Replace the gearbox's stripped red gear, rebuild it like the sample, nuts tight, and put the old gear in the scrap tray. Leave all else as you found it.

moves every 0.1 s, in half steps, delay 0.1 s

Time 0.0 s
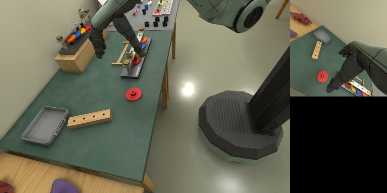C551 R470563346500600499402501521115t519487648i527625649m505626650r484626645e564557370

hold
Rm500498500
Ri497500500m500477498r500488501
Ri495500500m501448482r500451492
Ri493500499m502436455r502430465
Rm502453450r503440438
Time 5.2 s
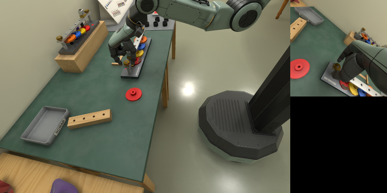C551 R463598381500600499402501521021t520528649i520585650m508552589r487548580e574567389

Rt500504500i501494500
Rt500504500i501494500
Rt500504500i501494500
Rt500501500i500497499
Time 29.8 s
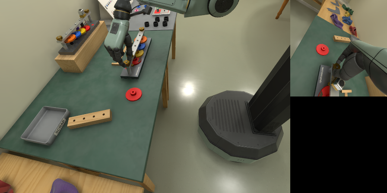C551 R463598381502600503443504418010t520534649i521575650m508552582r487549573e559557400

Rm500500496r500501497
hold
hold
Rm500502499r500501498
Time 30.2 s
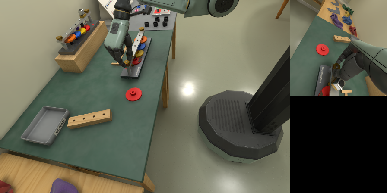C551 R463598381502600503443504418010t520534649i521575650m508552577r487550569e559557400

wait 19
R500496500
hold
R500494500
R500492500
R500500500
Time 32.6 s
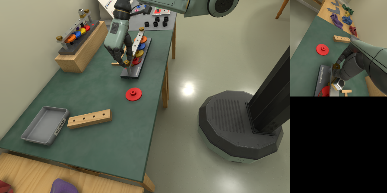C551 R463598381502600503443504418011t520534649i521575651m508554576r487551567e559557400

hold
hold
hold
hold
hold
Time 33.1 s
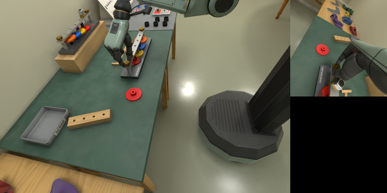C551 R463598381502600503443504418013t520533649i521575651m508554576r487551567e559557400

Rt500507498i501492498
Rt500502499i500497499
Rt500499500i500501500
hold
Rt500499500i500501500
Ri500501500
Rt500499500
hold
Rm500500501r500500501
Rt500501500i499501500m500501504r500498506
Rt500502500m500498508
R501500498m500496507r500499506
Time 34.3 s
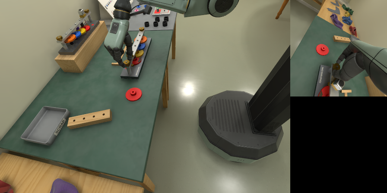C551 R463598381502600503443504418015t519532649i521578651m508554577r487550569e559557400

R499494497499502502500i500500499m500499507r500499506
R499486497497506501500t500502500m500499504
R500478500496510502500m500500502
R500470500496514502500t500500499i500502500m499501502
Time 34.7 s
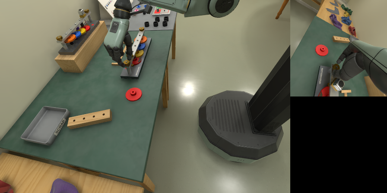C551 R463596380502600502441503419013t519533649i520578650m508552586r487548577e559557400

R501466503497516501500t500497500i500503500r500500501
R502464508497516501500t500498500i500502500m500501502
R502472516499516502500t500496500i499503500r500500502
R505480522500514500500t500498500i499502500m500500501
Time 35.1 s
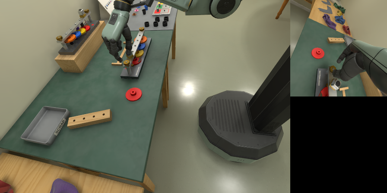C551 R463589381501600500432500427016t519532649i521581650m508553588r487548578e561558400

R506488530501514498500t500498500
R508492539500514500500t500499500i500501500
R510500540500514500500t500499500
R512508536500512500500t500499500
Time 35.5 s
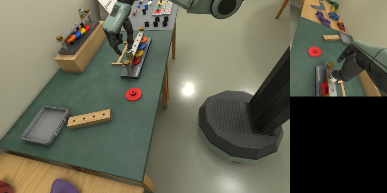C551 R464586388500600500424500435019t519530649i520583650m508553589r487548580e563560402

R509516527500510500500
R504524517
R501530506501502498500
R500532500
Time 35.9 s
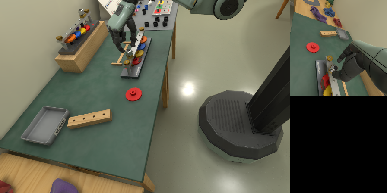C551 R466589394500600499420500440020t519529649i520583650m508553589r487548580e567562403

R501524498
R501514498
R500506500
hold
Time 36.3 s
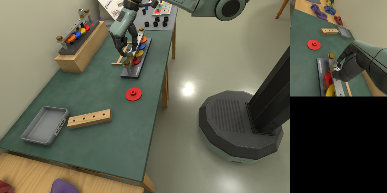C551 R466594394501600500419501441020t519529649i520583650m508553589r487548580e568563403

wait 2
Rt500503500i500497500
Rt500505500i500496500
Ri500496500
Rt500504500i500495500
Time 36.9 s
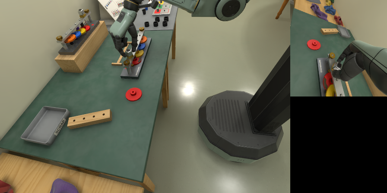C551 R466595394501600500419501441015t519532649i520580650m508553589r487548580e568563403

Rt500504500i500495500
Ri500495500
Rt500499500i500499500
Rt501505498i501493498m500500499r500500499
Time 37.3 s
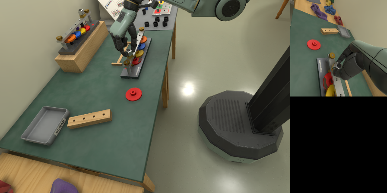C551 R466595394501600500419501441010t519535649i521577651m508553589r487548580e568563403

Rt501513496i502487496m500500496r500500496
Rt502518495i503483495
R500500500m500500496r500500496
Rm500500496r500500497
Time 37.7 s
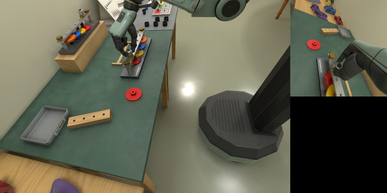C551 R466595394501600500419501441008t519537648i521575650m508553586r487548576e568563403

Rm500500496r500500497
Rm500500496r500500497
Rm500500496r500501497
hold
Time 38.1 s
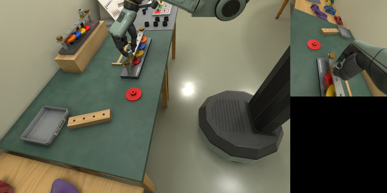C551 R466595394501600500419501441008t519537648i521575650m508553581r487548572e568563403

Rm500500497r500501497
R500498500m500501497r500501497
R500496500
R500494500
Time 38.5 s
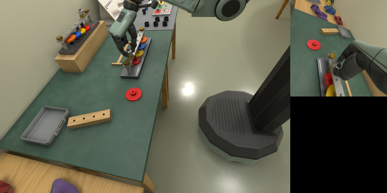C551 R466595394501600500419501441009t519537648i521575650m508554577r487550569e568563403

R500494500m500500499r500502499
R500492500
R500490500
R500490500
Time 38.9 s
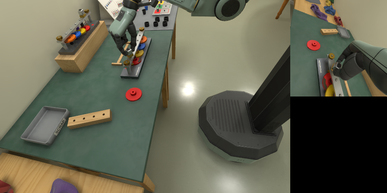C551 R466593394501600500419501441009t519537648i521575650m508554576r487552567e568563403

R500490500
R500490500
R500492500
R500494500
